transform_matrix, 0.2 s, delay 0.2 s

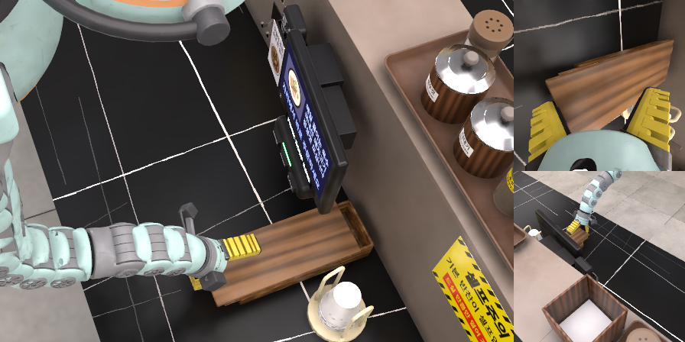R 262 327 70, 1 57 -82, 0 82 57, 87. Camera 701 83 1343, -41 25 -88, 39 92 8
matrix: -1.000 0.000 0.008 0.262 0.004 0.820 0.572 0.327 -0.007 0.572 -0.820 0.070; gripper: 0.087

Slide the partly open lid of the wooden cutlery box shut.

matrix: -1.000 -0.001 0.009 0.263 0.004 0.820 0.573 0.361 -0.008 0.573 -0.820 0.071
